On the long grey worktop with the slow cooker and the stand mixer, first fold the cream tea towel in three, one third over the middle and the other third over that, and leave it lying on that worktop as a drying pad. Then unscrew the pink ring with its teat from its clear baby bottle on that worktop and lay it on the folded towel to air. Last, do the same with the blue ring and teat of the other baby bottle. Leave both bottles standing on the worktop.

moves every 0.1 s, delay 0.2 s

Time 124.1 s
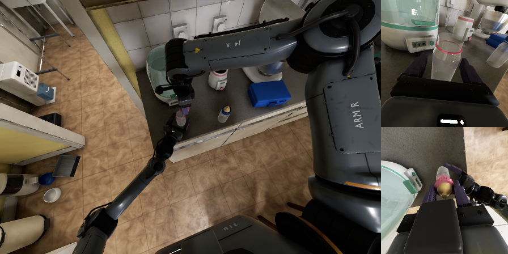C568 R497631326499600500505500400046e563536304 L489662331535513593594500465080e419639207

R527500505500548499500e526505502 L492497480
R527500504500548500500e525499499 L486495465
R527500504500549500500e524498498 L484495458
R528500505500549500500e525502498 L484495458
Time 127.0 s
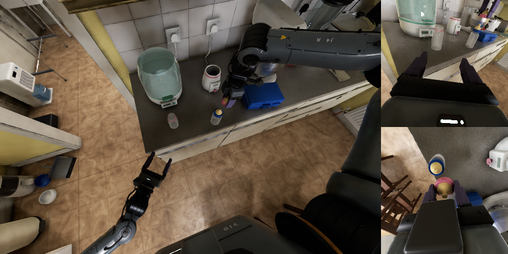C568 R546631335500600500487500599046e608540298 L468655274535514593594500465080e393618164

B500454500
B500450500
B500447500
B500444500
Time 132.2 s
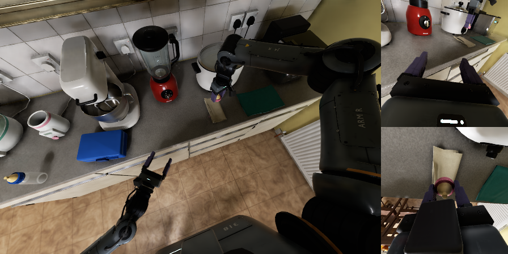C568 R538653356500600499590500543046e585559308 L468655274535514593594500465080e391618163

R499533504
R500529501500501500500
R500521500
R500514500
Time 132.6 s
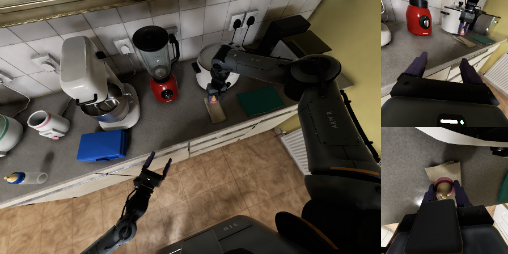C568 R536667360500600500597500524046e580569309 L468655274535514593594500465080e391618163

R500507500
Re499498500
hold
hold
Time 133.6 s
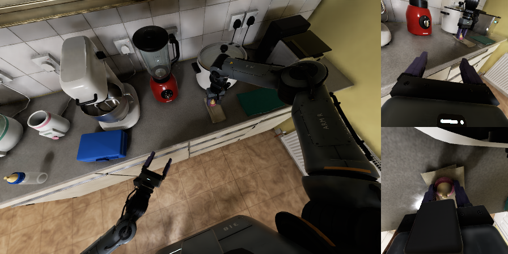C568 R537673360500600500597500523052e579570309 L468655274535514593594500465080e391618163

R500497500
R500487500
R500475500500500500510
R499467496
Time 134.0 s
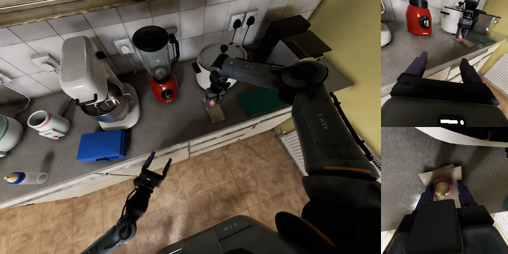C568 R537672360500600500597500523060e579569309 L468655274535514593594500465080e391618163

R497464489500499500500
R495466474500497500500e522476495
R492469460500495500500
R490470452500495500500e519476493
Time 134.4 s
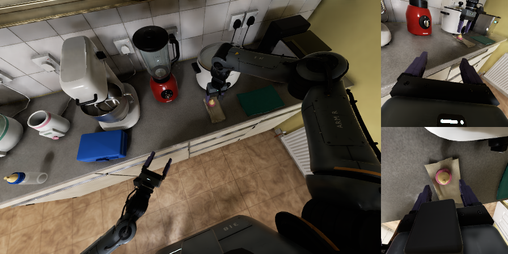C568 R536657356500600500597500525070e586560308 L468655274535514593594500465080e391618163

R489471451499495500500e515475493
R489471451499495500500e510476493
R490472450499495500500e507473492
R490472450499495500500e505475492
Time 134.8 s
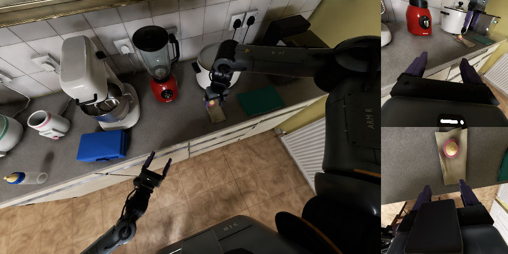C568 R531643336500600501595500532070e594549305 L468655274535514593594500465080e391618163

R490473453499495500500e501472491
R494484471e498480494
R498495490499499500500
hold
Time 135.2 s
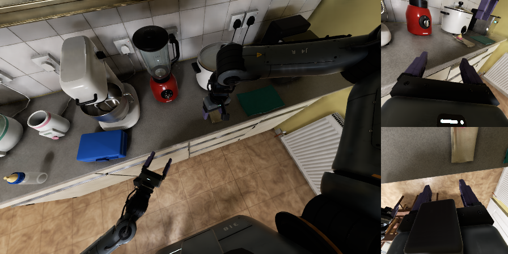C568 R527631315500600501592500539070e595538301 L468655273535514593594500465080e391618163

hold
hold
hold
hold
R499500501
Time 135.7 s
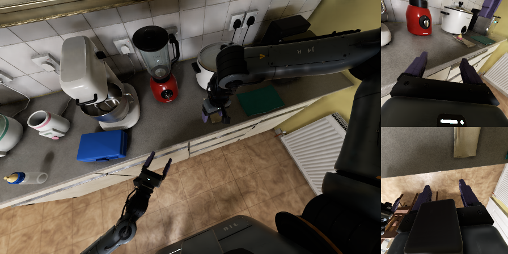C568 R527631314500600500592500539070e595538301 L468655274535514593594500465080e391618163

hold
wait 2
B500502500
B500506500
B500512500
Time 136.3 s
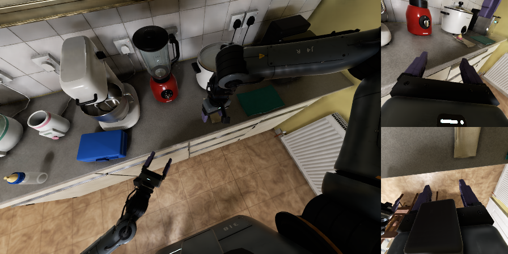C568 R527631314500600500592500539070e595538301 L468655274535514593594500465080e390618163

B500518500
B500524500
B500529500
B500535499
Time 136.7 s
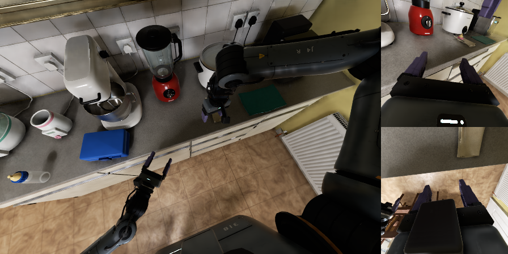C568 R527631314500600500592500539070e594538301 L468655274535514593594500465080e389618162

B500541499
B500546500
B500550500
B500553499
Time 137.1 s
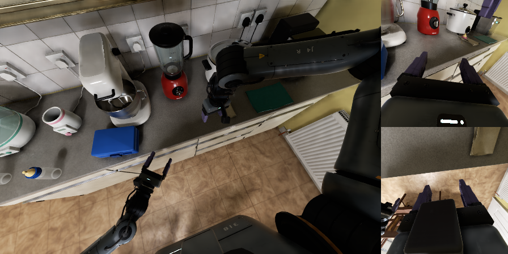C568 R527631314500600500592500539070e592538300 L468655274535514593594500465080e388618162

B500557499
B500561499
B500564499
B500567500
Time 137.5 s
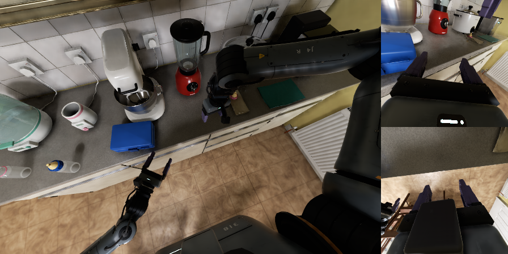C568 R527631314500600500592500539070e592538300 L468655274535514593594500465080e387618162

B500569500
B500570499
B499571499
B499572499
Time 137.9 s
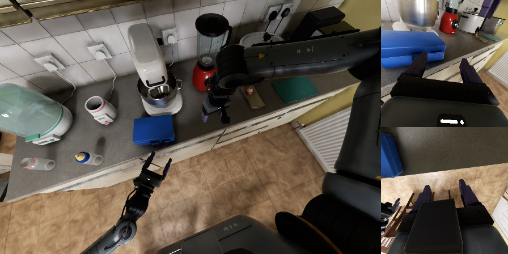C568 R527631314500600500592500539070e591538300 L468655274535514593594500465080e387618162

B500571499
R500500500 B500571499
B500570500
B500568500
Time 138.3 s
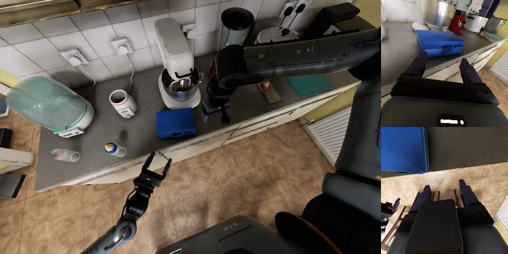C568 R527631314500600500592500539070e591538300 L468655274535514593594500465080e387618161

B500566499
B500563499
B500560499
B500556500
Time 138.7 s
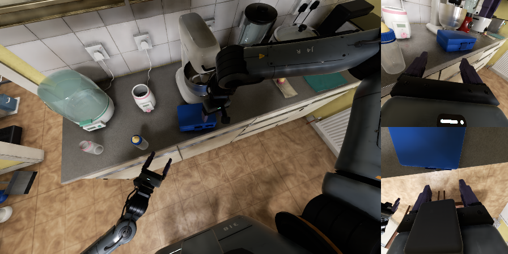C568 R527631314500600500592500539070e592538300 L468655274535514593594500465080e387618162

B500552500
B500548499
B500544499
B500538500
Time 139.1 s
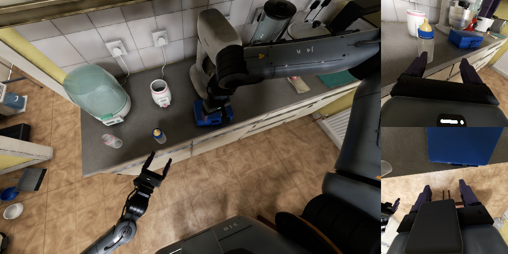C568 R527631314500600500592500539070e593538300 L468655274535514593594500465080e388618162

B500533500
B500527500
B500522500
B500516500
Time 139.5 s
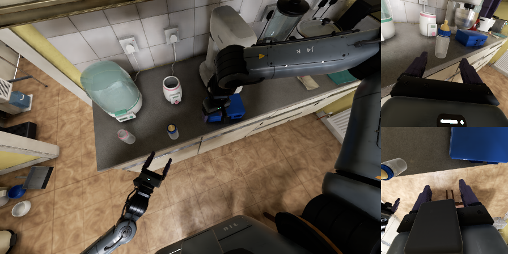C568 R527631314500600500592500539070e594538301 L468655274535514593594500465080e389618162

B500510499
hold
hold
hold
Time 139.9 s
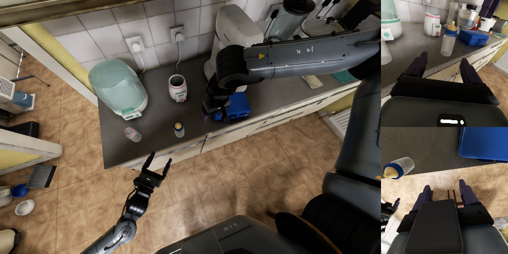C568 R527631314500600500592500539070e595538301 L468655273535514593594500465080e391618163

hold
hold
R480501498500497500500 L508502511
R460502495500494500500 L515505521
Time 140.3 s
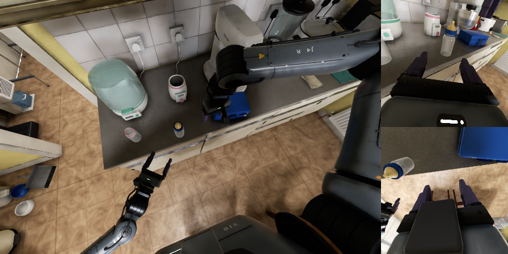C568 R527631314500600500592500539070e595538301 L468655274535514593594500465080e391618163

R453503495500493500500 L516505526500499500500
R454503494500494500500e455498506 L516505524
R455503494500494500500e455498503 L516505524
R455502495500493500500e457501501 L515504525
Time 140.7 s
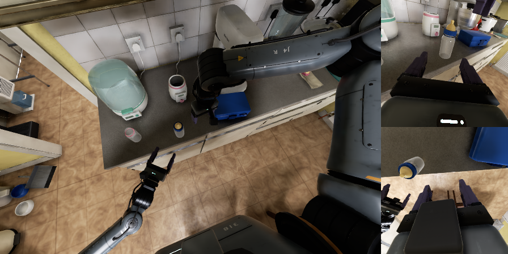C568 R510632312500600500588500547070e576538305 L474657283534514593594500466080e398627170

R455502494500493500500e457501498 L513504526
R459502494500494500500 L511504524
R474502497 L505503515
R490501499500499501500 L502501505
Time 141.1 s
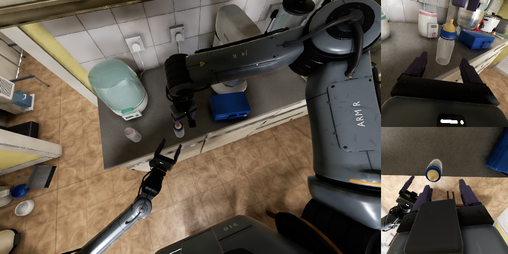C568 R490633310501600500583500556070e557538304 L480659294534514593594500466080e404634178

hold
hold
hold
hold
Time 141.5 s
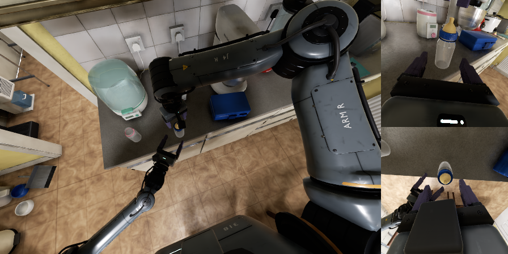C568 R486634309500600500582500557070e555539304 L481659296534514593594500466080e405635179

L500500500500499500500
R501500500
R502500500
hold
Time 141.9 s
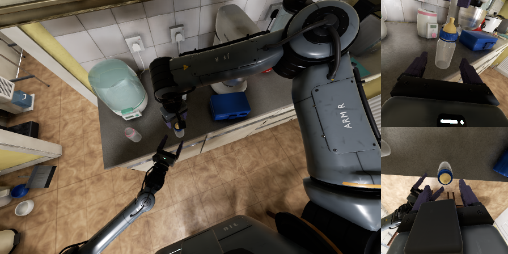C568 R486634309500600500582500557070e555539304 L481659296533514593594500466080e405635179

hold
hold
R501509500 L506502515
R501519499 L512505529
R502522500 L515504534
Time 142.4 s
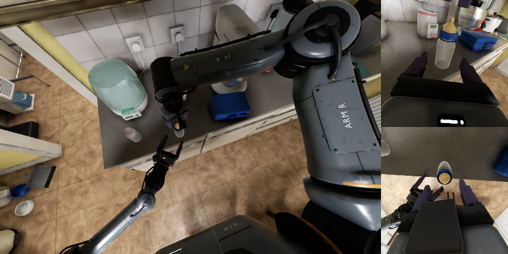C568 R486634309500600500582500557070e556540304 L481659297533514593594500466080e407636181

R502520499 L513504531
R501518499 L510504525
R500514500 L507503519500500500460
R500513500e496504500 L504502510500500501460
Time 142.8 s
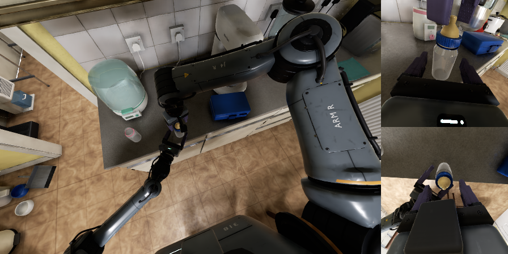C568 R487643309500600500582500557070e555545306 L487661311533514593594500466080e414640192

R500512500 L501501504500500501460
R500507500 L500501501500500500460
R500502500500500500460 L500500501500500500460
R500500500500500500460 L501500501500500500490
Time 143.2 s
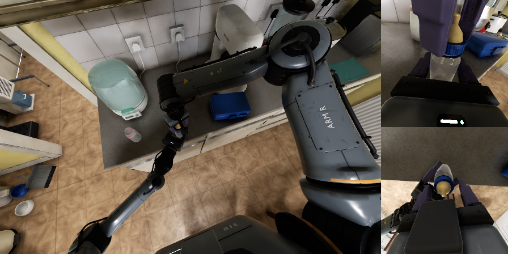C568 R487649309500600500582500557070e554547306 L489662316533514593594500466057e416640195

R500500500500500500460 L501500501500500500490
L500500500500500500490
hold
R500500500500500500460
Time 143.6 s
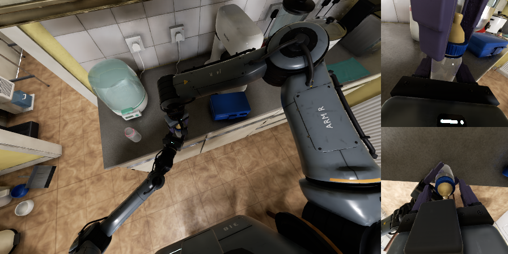C568 R487649309500600500582500557066e554547306 L489662316533514593594500466056e416641195

R499500499500500500460
R499500499500500500490
R499500499500500500490
R500500500500500500490
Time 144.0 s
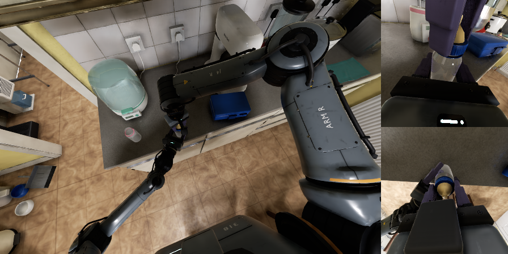C568 R487649309500600500582500557047e553547306 L489662316533513593594500466056e416641195

hold
hold
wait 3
R499500500500476500500
R499500500500452500500
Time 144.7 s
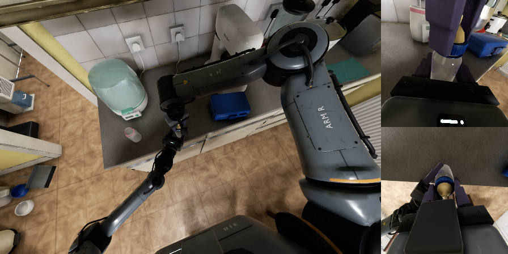C568 R487649309500600500582500557047e553547306 L489662316533514593594500466056e416641195

R500500498499442500500e494484495
R500500498499441500500
R499500498499442500500e493483493
R499500498499443500500 L501500501
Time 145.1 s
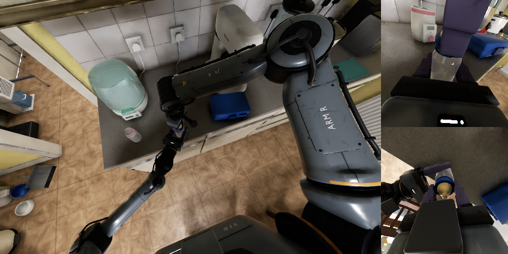C568 R487649309501600501518499598047e551542304 L489662316533514593594500467056e416641195

R499500498499443501500
R499500498499443501500e498493497
R499500498499443500500e499498499
R499500497499443500500e500499500
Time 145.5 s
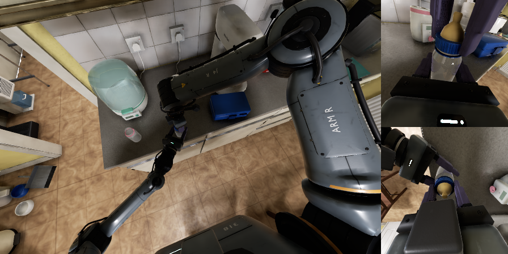C568 R487649310500600501437499577047e548536302 L489662316533513593594500467056e416641195

R499500497499443500500e502501501
R499500497499443500500e501502501
R500500498498443500500e501500500
R500500498498443500500e501500500
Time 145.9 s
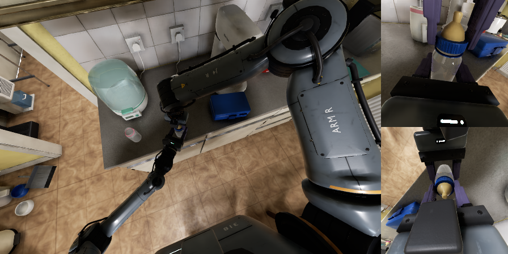C568 R487648309500600501400500502047e548536302 L489662315533513593594500466056e416641194

R500500498499443500500e500498499
R500500497499443500500e500500500
R500500498499443500500e500499500
R500500498499443500500e500500500
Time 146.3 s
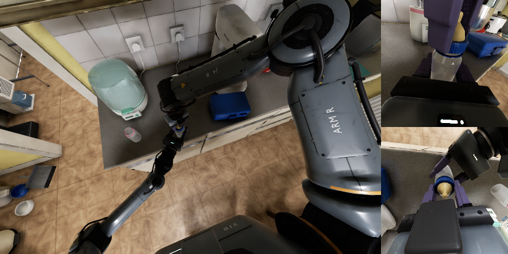C568 R487648309500600501434501425047e548536301 L489662315533513593594500466056e416641195

R500500498499443500500e502503502
R500500498499443500500e500500500
R500500498499444500500e500500500
R500500498499444500500e500500500
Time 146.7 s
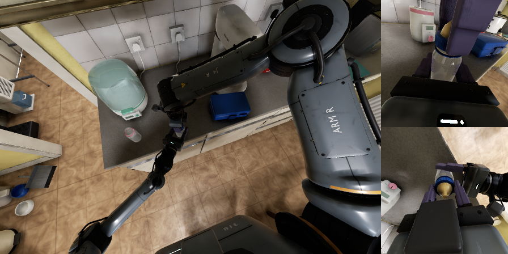C568 R487648309500600501514501401047e548535301 L489662316533513593594500466056e416641195

R500500499499443500500e500500500
R500499499499447500500e500500500
R500497499500468500500e502501501
R500496499500489500500
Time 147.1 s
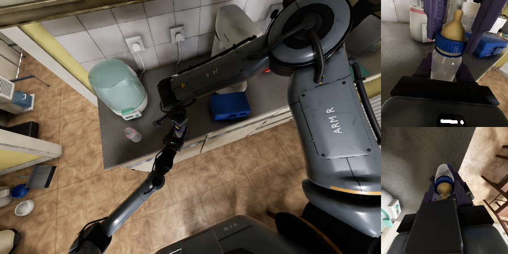C568 R487648309500600500583500445047e548535301 L489662316533514593594500466056e416641195

R500497500
hold
hold
hold
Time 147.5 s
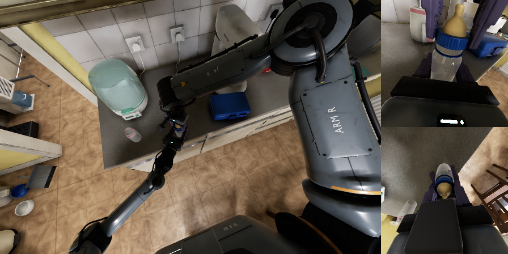C568 R487647309500600500588500453047e549535301 L489662316533513593594500466056e416641195

R501491500
R501481500500502500500 L500500501499500500525
R503477501500510500500 L500500500
R506478503500520500500
R511478505500533500500
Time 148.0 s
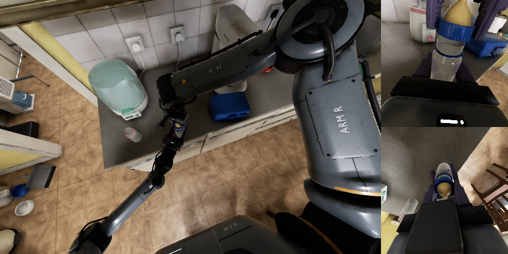C568 R487642309500600500587500450047e552532300 L489662316533514593594500466056e416641195

R515480506500544500500 L500500499
R519486508500549500500
R523493510499550499500 L499500498
R525497511499550499500 L499500498
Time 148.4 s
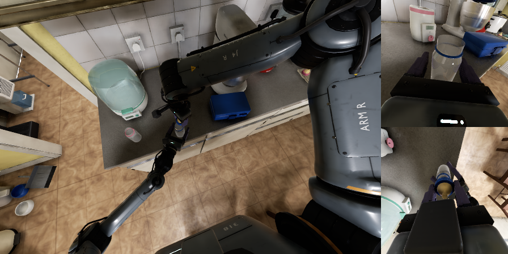C568 R493632311499600500547501412047e561531302 L489662315533514593594500466081e416640195

R526499511500550500500 L498499494
R527500511501550500500 L493497478
R526501511500550500500 L486495461
R525501509500550500500e523507500 L483493454
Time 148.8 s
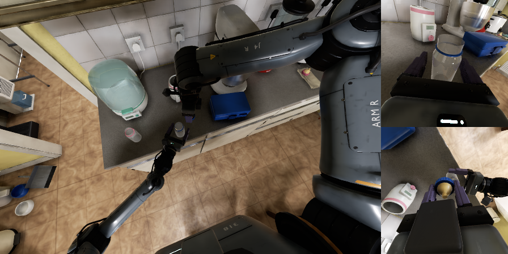C568 R504631316500600500472500404047e574536304 L488661313533514593594500466081e413640191

R525500511500550499500e523505499 L483492455
R526500512500550499500e521500497 L484491456
R526500511500550500500e520499496 L483491455
R526500510500550500500e522502496 L483491455
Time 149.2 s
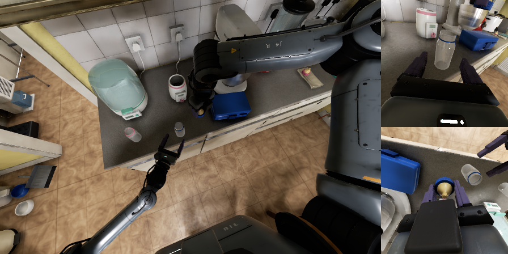C568 R515631321500600500413500451047e584538304 L481658293533515593594500466081e403633175

R527500511500550500500e522505496 L485492459
R526500511500550499500e520502495 L491495475
R526500511500550499500e518499494
R527499512500549500500e519502494
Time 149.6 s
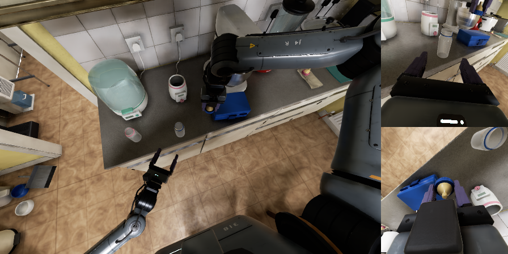C568 R527631326500600500404500526047e594539302 L474655274533515593594500466081e395623163

R526499512500549500500e520507495 L501500501
R526500511500550500500e519508495
R524501510500547500500e515499493
R515501506500529499500e507495495 L500500500
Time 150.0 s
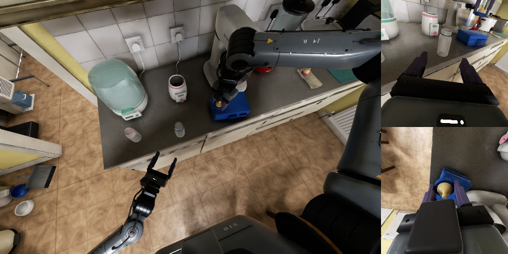C568 R539631331500600500449500586047e603541299 L474655274533514593594500466081e395623163

Re501497498
R500500500
hold
hold
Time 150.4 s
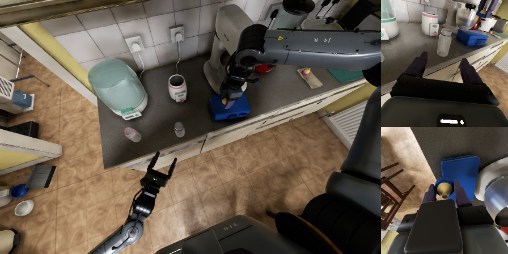C568 R544631333500600500482500598047e605540298 L474654274533514593594500466081e395623163

B500496500
B500491500
R501499501 B500485500
B500479500
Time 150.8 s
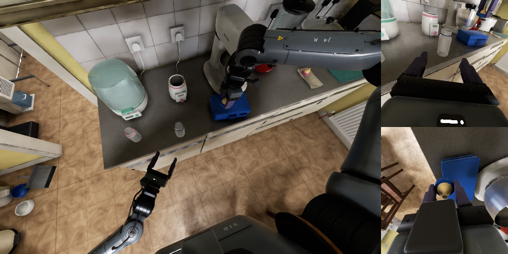C568 R544631333500600500482500598047e605540298 L474654274533514593594500466081e396623163

B500473500
B500467500
B500462500
R501500500500501501500 B501457501
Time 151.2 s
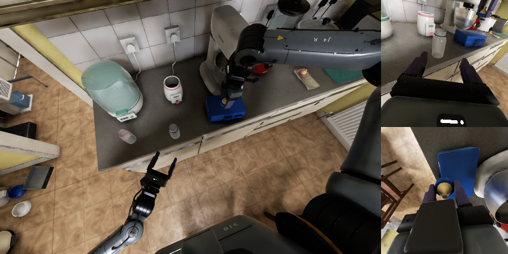C568 R544631333501600500482500598047e606540299 L474654274533514593594500466081e397623164

B501452501
R500500500500500500500 B500447500
B500444500
R501500500 B500440500
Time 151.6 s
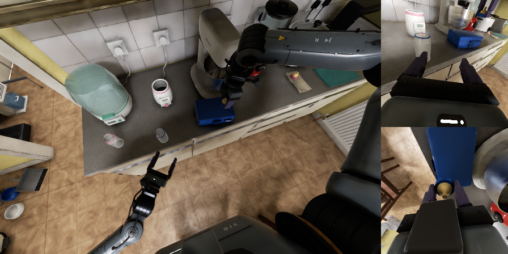C568 R544631333500600500482500598047e608540299 L474654274533514593594500466081e398623164

B501437501
B501434501
B500432500
B500431500
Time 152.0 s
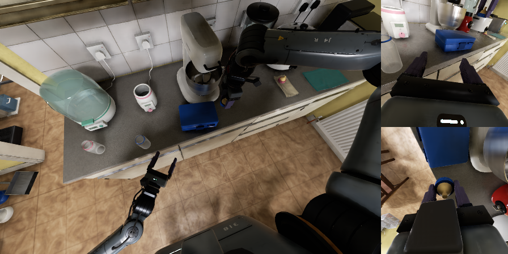C568 R544631333500600500482500598047e608540299 L474654274533514593594500466081e398623165

B500430501
B501429501
B501429500
B500429500
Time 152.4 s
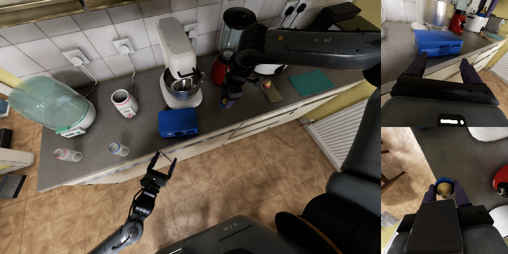C568 R544631333500600500482500598047e609540300 L474654274533514593594500466081e399623165

B500429500
B500431501
B501434501
R499500500 B501436500
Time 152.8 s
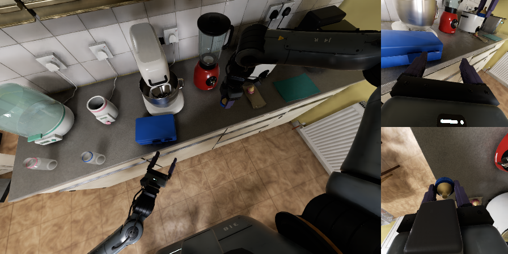C568 R544631333500600500482500598047e608540299 L474654274533514593594500466081e398623164

B500439500
B500442501
B500447501
B500451500
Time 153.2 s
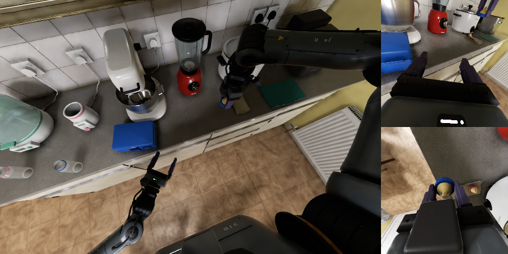C568 R544631334500600500482500598047e608540299 L474654274533514593594500466081e398623164

B500455500
B501460500
B501466500
B500472500
